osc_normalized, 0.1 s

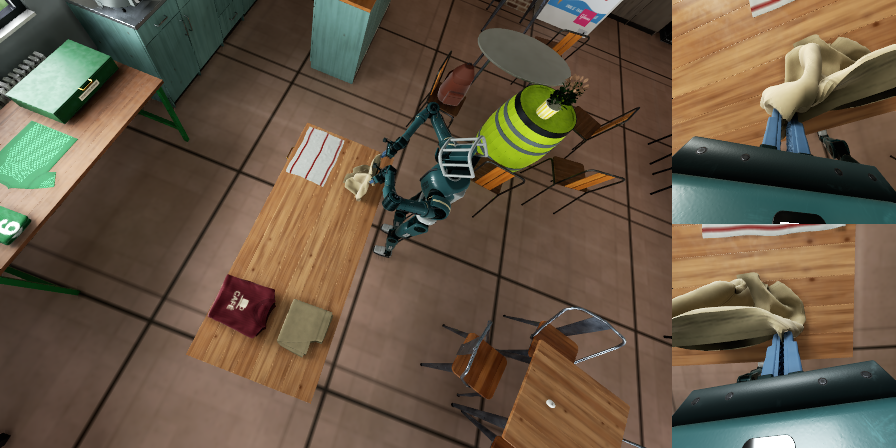R 443 -163 1062, 34 2 -94, 18 -98 4, 3. L 444 72 1061, 34 -1 -94, -48 -86 -16, 9. Base. Camera 555 1141 2724, 0 -37 -93, -92 -37 15

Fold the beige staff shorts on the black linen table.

[0.000, 0.000, 0.000, 0.000, 0.000, 0.000, 0.96, 0.000, 0.000, 0.000, 0.000, 0.000, 0.000, 0.91, 0.000, 0.000, 0.000]
